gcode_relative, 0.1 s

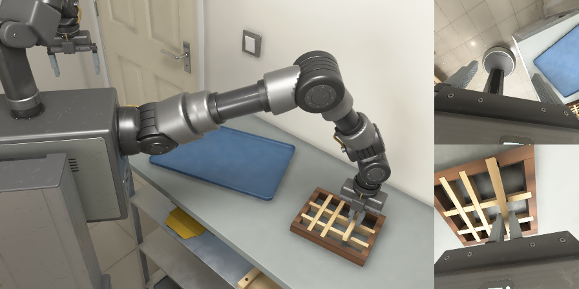R -9 -790 68, 0 -1 -100, -68 -74 0, 11. L 457 -21 340, 0 0 -100, 0 -100 0, 110. Base. Camera -700 -297 938, 77 -11 -62, -13 -99 1

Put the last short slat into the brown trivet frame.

T1 G91 G1 X-0.1 Y-0.1 Z-2.1 A0.0 B0.0 C0.0 S0.0
